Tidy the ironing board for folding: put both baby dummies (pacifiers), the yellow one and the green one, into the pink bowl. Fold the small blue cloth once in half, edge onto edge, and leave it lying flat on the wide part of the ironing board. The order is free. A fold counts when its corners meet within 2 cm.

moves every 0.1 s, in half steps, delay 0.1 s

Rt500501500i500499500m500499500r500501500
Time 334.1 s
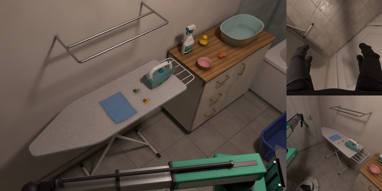C549 R389834360500600500487500401126t518426647i518574647m482574647r482426647e414773362

R507500513500506500500t500509500i500491500m500491500r500509500
R520500530500514500500t500512500i500488500m500488500r500512500
R533500552500524500500t500511500i500489500m500489500r500511500
R544500572500532500500t500508499i500490499m500490499r500510499
R551500582500536500500t500506500i500489500m500489500r500511500
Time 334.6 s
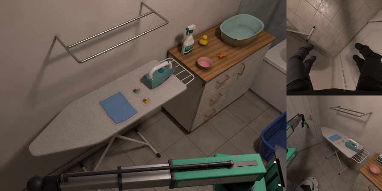C549 R397834373500600500467500406101t518441647i518558647m482558647r482442647e420773372

R553500584500538500500t500505500i500489500m500489500r500511500
R553500582500538500500t500506500i500488500m500488500r500512500
R553500582500538500500t500507500i500489500m500489500r500511500
R551500582500538500500t500508500i500489500m500489500r500511500
R551500582502538500500t500508500i500488500m500488500r500512500
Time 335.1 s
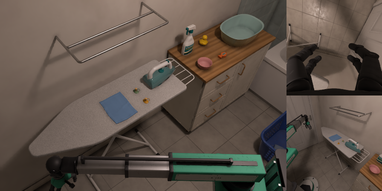C549 R410834393500600499438499422077t518450647i518543647m482543647r482457647e435773392

R551500582502538500500t500509500i500488500m500488500r500512500
R553500582500538500500t500509500i500488500m500488500r500512500
R553500582500538498500t500509500i500488500m500488500r500512500
R553500582500538498500t500512500i500494500m500494500r500506500
R551500582502538500500t500512500i500494500m500494500r500506500
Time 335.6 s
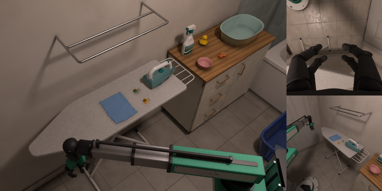C549 R424834416500600499414500449046t518464647i518526647m482526647r482474647e449773412

R551500584502538500500t500512500
R551500582500538500500t500504499i500491498m500491498r500509498
R551500582500538500500t500514495i500477491m500477491r500523491
R553500582502538500500t500505499i500494498m500494498r500506498
R553500582502538500500t500501501i500507502m500507502r500493502
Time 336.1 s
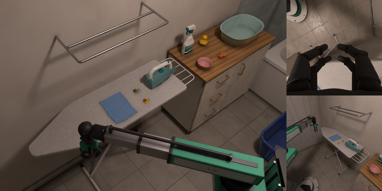C549 R440834441500600500401500487014t518481644i518511643m482511643r482489643e462773432

R551500582500538500500
R551500582500538500500
R551500582500538500500
R553500582502538500500
R553500582501538498500
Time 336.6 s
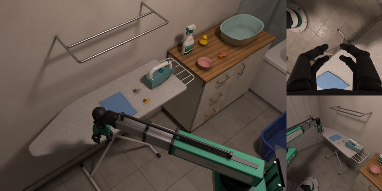C549 R454834464500600500403500524029t518478646i518523646m482523646r482478646e475773451

R551500582500536500500
R551500582500538500500
R553500582502538500500
R551500582502538500500
R551500582500538500500
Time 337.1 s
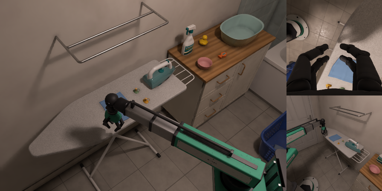C549 R468834487499600500418500557029t518478646i518523646m482523646r482477646e488773471

R551500582500538500500
R553500582500536498500
R547500573501532498500
R537500559502528500500
R526500541502520500500
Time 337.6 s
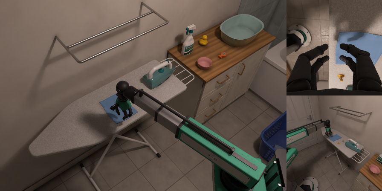C549 R480834506500600500439500579029t518478646i518523646m482523646r482477646e498773489

R517500527500512500500
R508500515500506500500
R504500507
hold
hold
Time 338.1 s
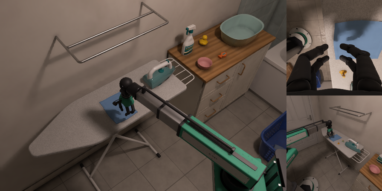C549 R482834510500600500442500581029t518478646i518523646m482523646r482477646e500773493

R498500500500502500500
R496500509
R494500518500502500500
R496500515
hold
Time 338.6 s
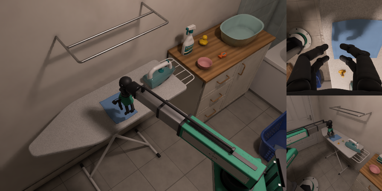C549 R481834512500600500443500582029t518478646i518523646m482523646r482477646e499773495

hold
hold
R500502500
R500510500e500510500
R500524500e500524500
R500540500e500536500
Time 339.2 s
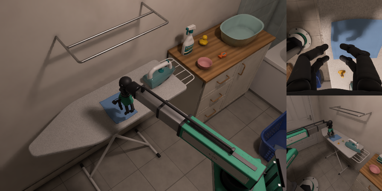C549 R481837512500600500443500582029t518478646i518523646m482523646r482477646e499775495

R500552500e500544500
R500558500e500544500
R500556500e500544500
R500554500e500544500
R500546500e500542500
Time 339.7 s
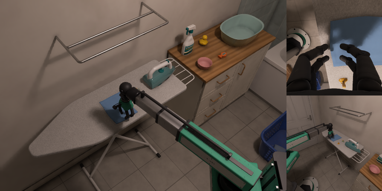C549 R481850512500600500443500582029t518478646i518523646m482523646r482477646e499788495

R500532500e500532500
hold
hold
hold
hold
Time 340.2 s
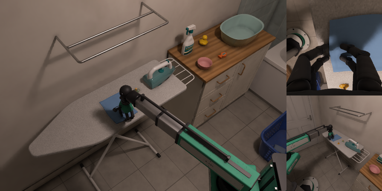C549 R481853512500600500443500582028t518478646i518522646m482522646r482478646e499792495

Rt500504500i500497500m500496500r500504500
Ri500496500r500505500
Rt500505500i500495500m500495500
Rt500505500i500495500m500495500r500505500
Ri500495500m500495500r500505500
Rt500504500i500495500m500495500r500505500
Rt500504500i500495500m500495500r500505500
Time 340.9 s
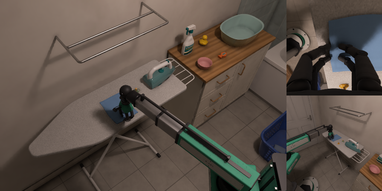C549 R481853512500600500443500582015t518485646i518516647m482516647r482485647e499792495

Rt500504500i500495500m500494500r500505500
Rt500505500i500495500m500494500r500505500
Rt500505500i500495500m500494500r500505500
Rt500505500i500494500m500493499r500506500
Rt500505500i500494500m500493499r500506500
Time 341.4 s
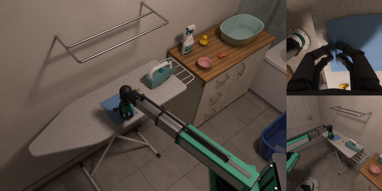C549 R481853512500600500443500582004t518492647i518511647m482511648r482491647e499792495

Rt500505500i500493499m500493499r500507499
Rt500506499i500497499m500493499r500508499
Rt500503498i500495498m500495498r500505498
Rt500516492i500477489m500477489r500522488
Rt500527484i500461475m500462475r500537474
R500500500t500535476i500452463m500453463r500546462
Rt500534476
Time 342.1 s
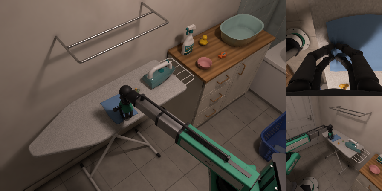C549 R481853512500600500443500582000t518494647i518509647m482509647r482494647e499792495

Rr500545463
Ri500454464
hold
hold
R500496500r500543464
R500484500e500484500
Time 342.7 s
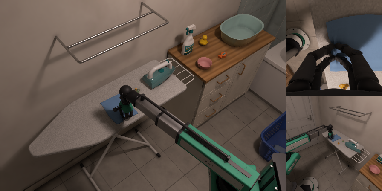C549 R481853512500600500443500582000t518494647i518509647m482507647r482496647e499791495

R500468500e500468500
R500454500e500458500
R500446500e500456500
R500444500e500456500
R500444500e500456500
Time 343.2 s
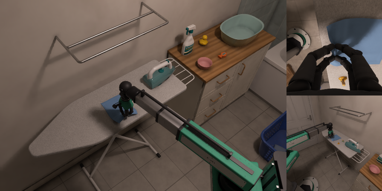C549 R481842512500600500443500582000t518494647i518509647m482507647r482496647e499781495

R500444500e500456500
R500444500e500456500
R500450500e500456500
R500462500e500464500
hold
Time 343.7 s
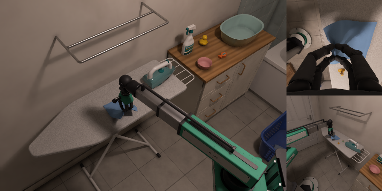C549 R481830512500600500443500582000t518494647i518509647m482507647r482496647e499769495

hold
Rt500533477
hold
hold
hold
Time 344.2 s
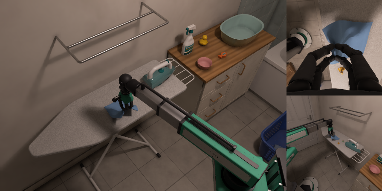C549 R481830512500600500443500582000t518494647i518509647m482507647r482496647e499768495

hold
hold
hold
hold
hold
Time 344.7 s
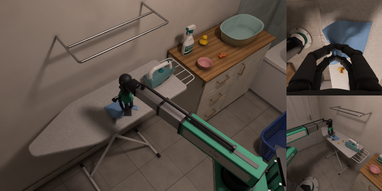C549 R481830512500600500443500582000t519494647i518509647m482507647r482496647e499768495

hold
hold
hold
hold
hold
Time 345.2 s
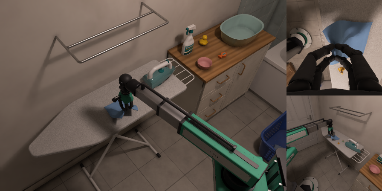C549 R481830512500600500443500582000t519494647i518509647m482507647r482496647e499768495

hold
hold
hold
hold
hold
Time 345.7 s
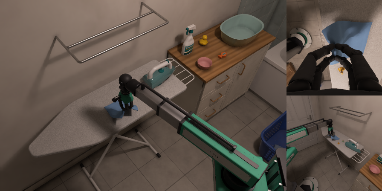C549 R481830512500600500443500582000t518494647i518509647m482507647r482496647e499768495

hold
hold
hold
hold
hold
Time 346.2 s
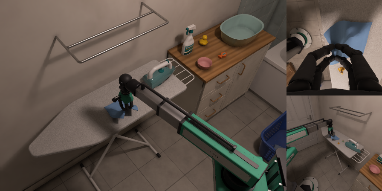C549 R481830512500600500443500582000t518495647i518509647m482507647r482496647e499768495

hold
hold
hold
hold
hold
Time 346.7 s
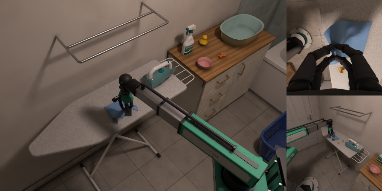C549 R481830512500600500443500582000t518494647i518510648m482507647r482496647e499768495

hold
hold
hold
hold
hold
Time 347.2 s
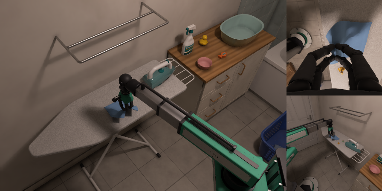C549 R481830512500600500443500582000t518495647i518510647m482507647r482496647e499768495

hold
hold
hold
hold
hold
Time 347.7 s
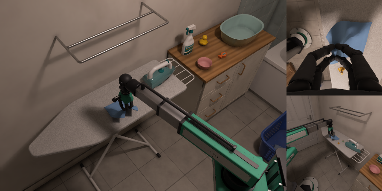C549 R481830512500600500443500582000t518495647i518510647m482507647r482496647e499768495

hold
hold
hold
hold
hold
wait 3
